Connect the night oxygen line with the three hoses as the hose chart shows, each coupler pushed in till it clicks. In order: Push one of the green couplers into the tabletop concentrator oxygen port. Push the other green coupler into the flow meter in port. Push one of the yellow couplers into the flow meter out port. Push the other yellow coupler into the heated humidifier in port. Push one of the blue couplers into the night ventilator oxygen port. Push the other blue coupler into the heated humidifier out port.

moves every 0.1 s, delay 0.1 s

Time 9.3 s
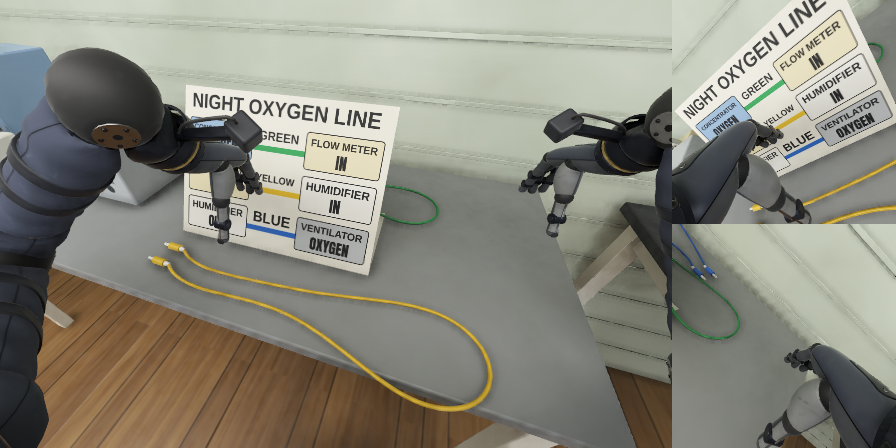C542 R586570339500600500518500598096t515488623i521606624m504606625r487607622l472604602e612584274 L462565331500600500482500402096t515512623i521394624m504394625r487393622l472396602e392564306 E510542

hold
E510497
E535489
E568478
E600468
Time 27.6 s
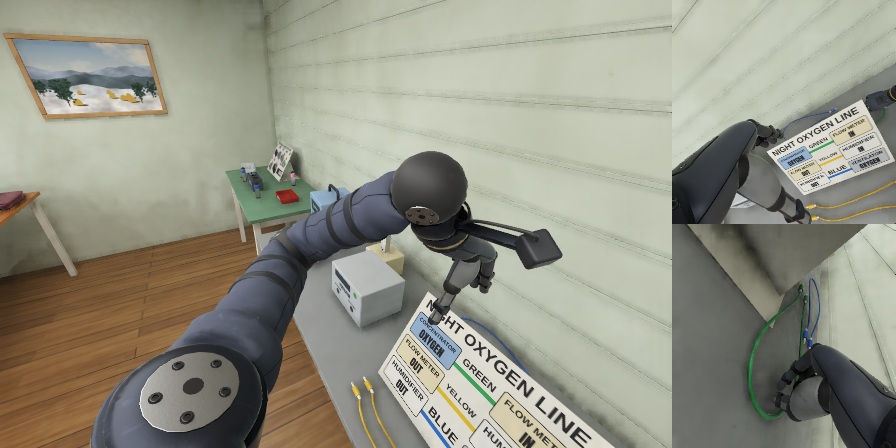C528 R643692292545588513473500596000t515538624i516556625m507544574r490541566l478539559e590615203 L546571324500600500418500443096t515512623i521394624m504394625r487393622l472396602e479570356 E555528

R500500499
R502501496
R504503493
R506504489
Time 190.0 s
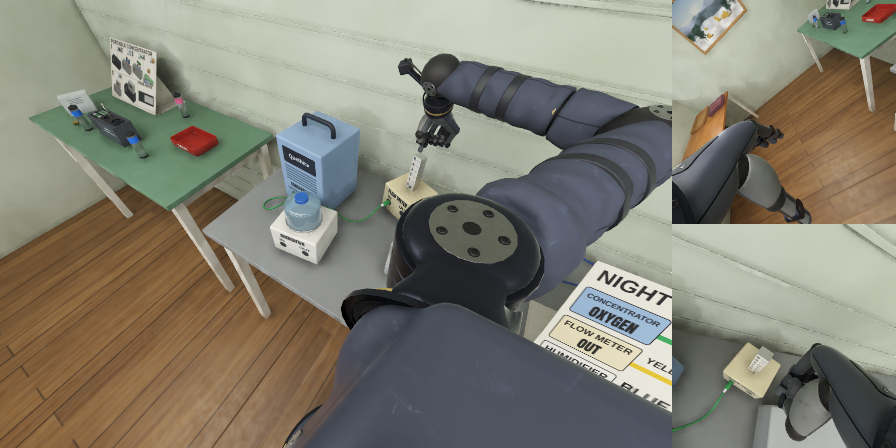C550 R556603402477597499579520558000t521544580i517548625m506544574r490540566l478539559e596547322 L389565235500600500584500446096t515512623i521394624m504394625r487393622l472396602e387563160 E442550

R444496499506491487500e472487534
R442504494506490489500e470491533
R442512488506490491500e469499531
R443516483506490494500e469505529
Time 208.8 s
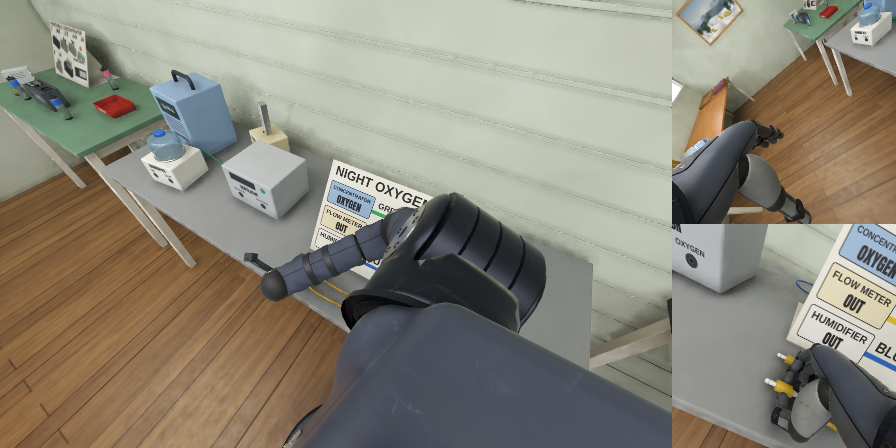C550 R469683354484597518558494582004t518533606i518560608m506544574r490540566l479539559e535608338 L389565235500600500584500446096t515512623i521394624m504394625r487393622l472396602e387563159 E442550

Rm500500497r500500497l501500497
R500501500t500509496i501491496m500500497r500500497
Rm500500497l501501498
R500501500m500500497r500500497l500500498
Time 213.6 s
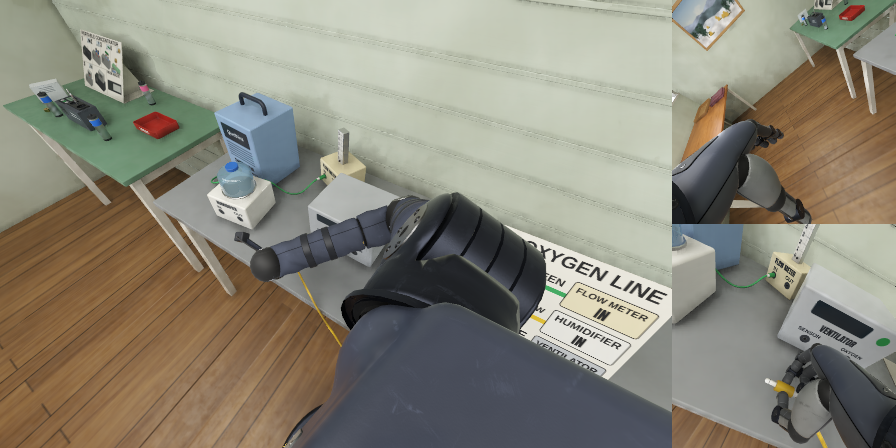C550 R467668355482598513559500581003t518534606i518558607m506545563r490543556l478541551e537603341 L389565235500600500584500446096t515512623i521394624m504394625r487393622l472396602e387563159 E442550

B549500499
B542500499
B535500500
B527500500
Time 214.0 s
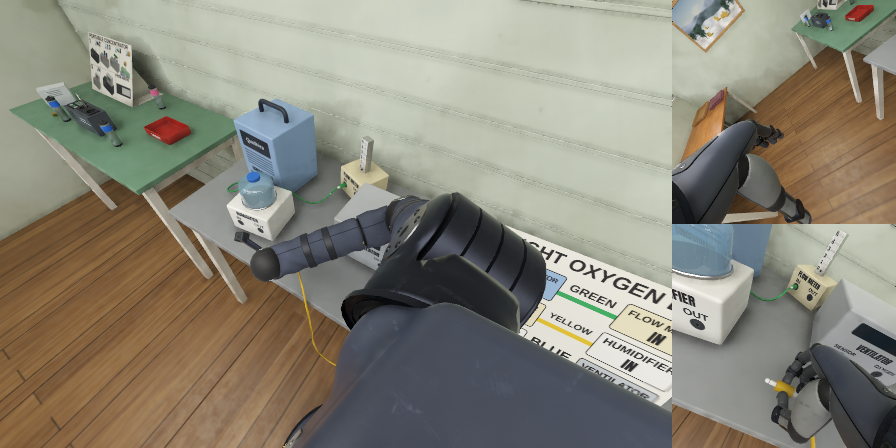C550 R467669355482598513559500581003t518534606i518558607m506545563r490543556l478541551e537603341 L389566235500600500584500446096t515512623i521394624m504394625r487393622l472396602e388563159 E442550

B519500500
B511500500
hold
hold
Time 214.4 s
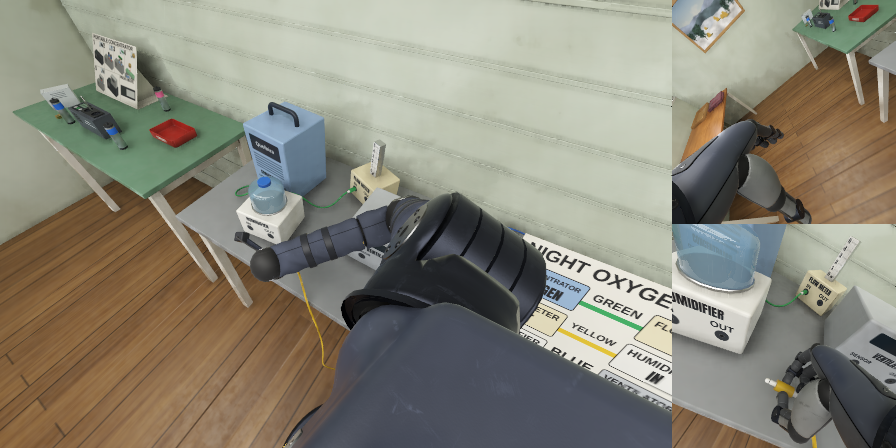C550 R467669355482598513559500581003t518534606i518558607m506545563r490543556l478541551e537603341 L389566235500600500584500446096t515512623i521394624m504394625r487393622l472396602e387563159 E442550

hold
hold
hold
hold
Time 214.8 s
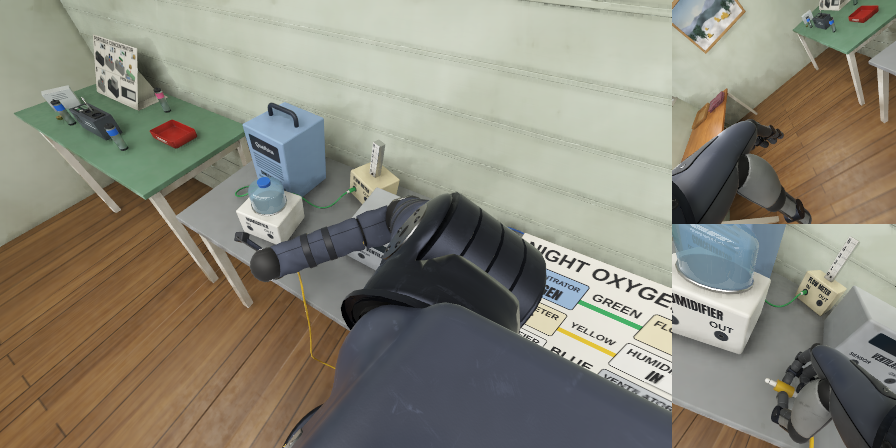C550 R466668355482597513559500581003t518534606i518558607m506545563r490543556l478541551e536603342 L389565235500600500584500446096t515512623i521394624m504394625r487393622l472396602e386563160 E442550

hold
hold
Rt501508496i501493497
hold
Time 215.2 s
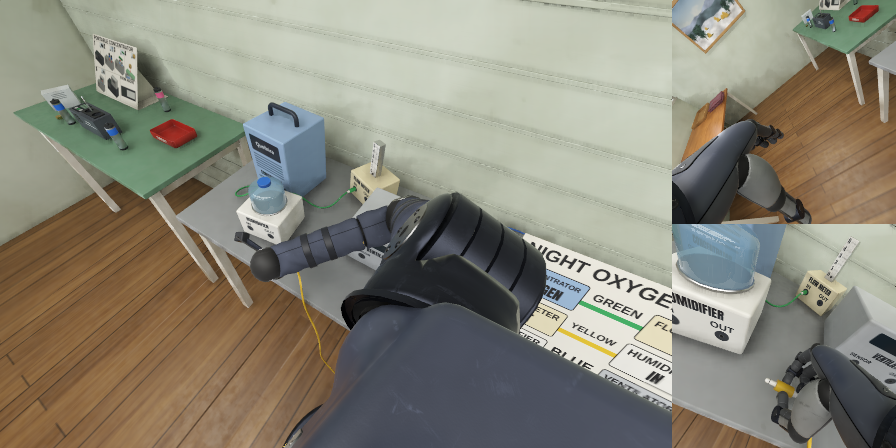C550 R467668355482598513559500581003t518534606i518558607m506545563r490543556l478541551e537603342 L389565235500600500584500446096t515512623i521394624m504394625r487393622l472396602e387563159 E442550

hold
hold
hold
hold
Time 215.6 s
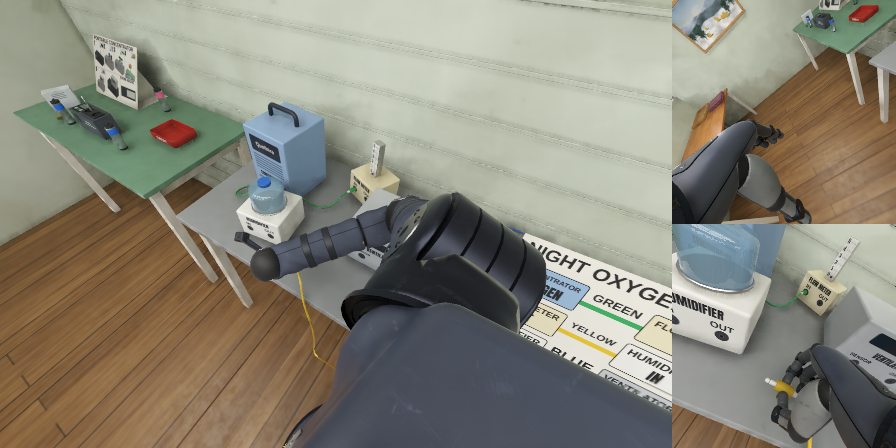C550 R467668355482598513559500581003t518534606i518558608m506545563r490543556l478541551e537603342 L389565235500600500584500446096t515512623i521394624m504394625r487393622l472396602e387563159 E442550

hold
hold
hold
hold
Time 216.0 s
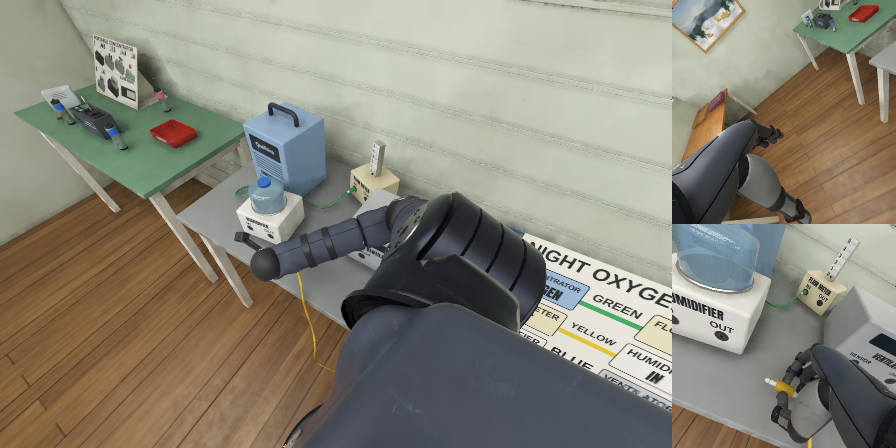C550 R467668355482598513559500581003t518534606i518558608m506545563r490543556l478541551e537603342 L389565235500600500584500446096t515512623i521394624m504394625r487393622l472396602e387563159 E442550

hold
hold
hold
hold
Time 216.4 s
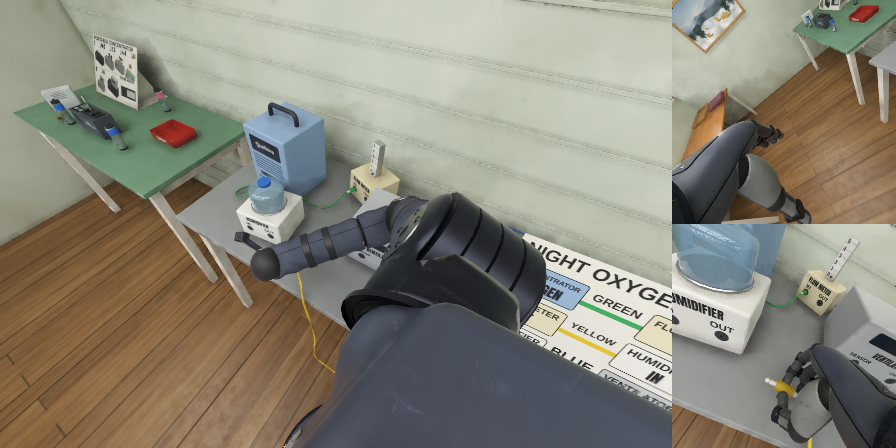C550 R467668355482598513559500581003t518534606i518558608m506545563r490543556l478541551e537603342 L389565235500600500584500446096t515512623i521394624m504394625r487393622l472396602e387563159 E442550

hold
hold
hold
hold
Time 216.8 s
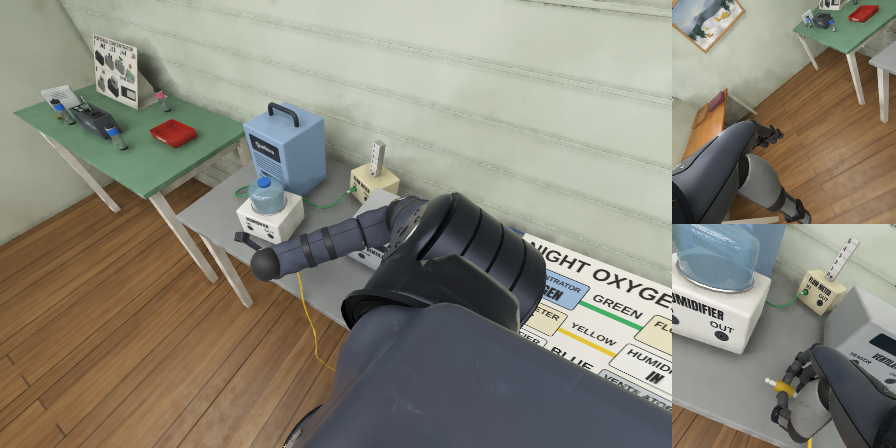C550 R467668355482598513559500581003t518534606i518558608m506545563r490543556l478541551e537603342 L389565235500600500584500446096t515512623i521394624m504394625r487393622l472396602e387563159 E442550

hold
hold
hold
hold
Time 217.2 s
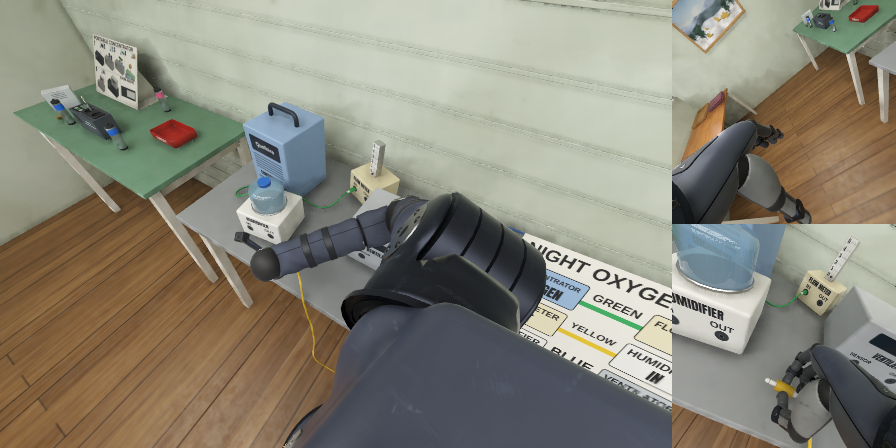C550 R467668355482598513559500581003t518534606i518558608m506545563r490543556l478541551e537603342 L389565235500600500584500446096t515512623i521394624m504394625r487393622l472396602e387563159 E442550

hold
hold
hold
hold
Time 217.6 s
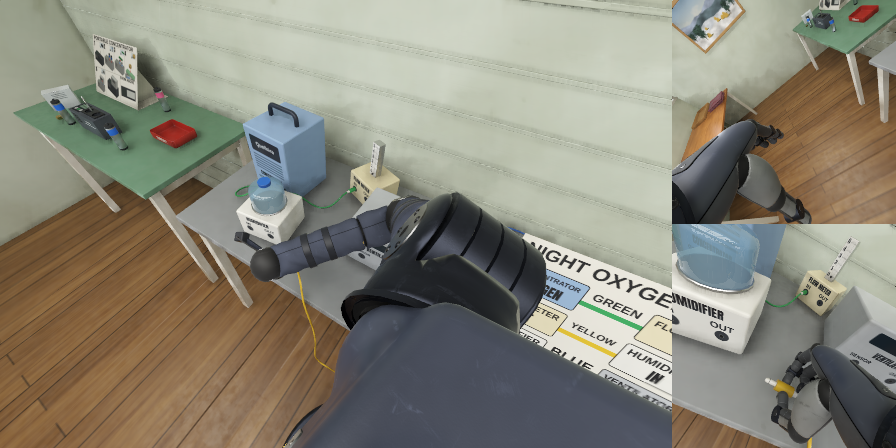C550 R467668355482598513559500581003t518534606i518558608m506545563r490543556l478541551e537603342 L389565235500600500584500446096t515512623i521394624m504394625r487393622l472396602e387563159 E442550

hold
hold
hold
hold
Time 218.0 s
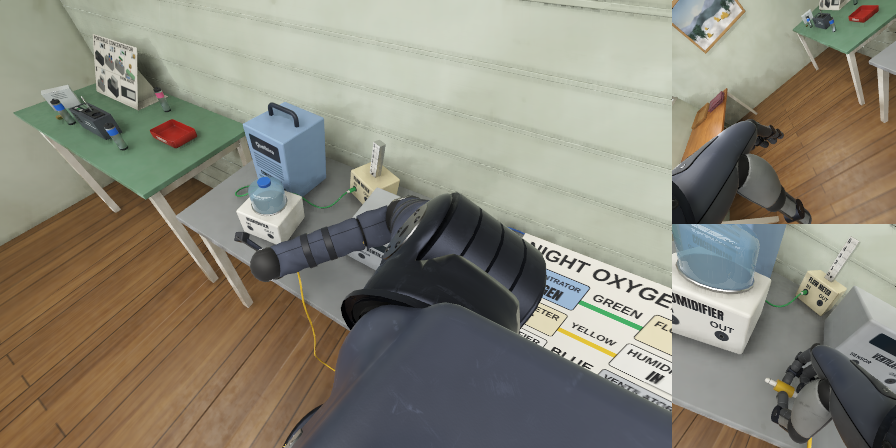C550 R467668355482598513559500581003t518534606i518558608m506545563r490543556l478541551e537603342 L389565235500600500584500446096t515512623i521394624m504394625r487393622l472396602e387563159 E442550

hold
hold
hold
hold
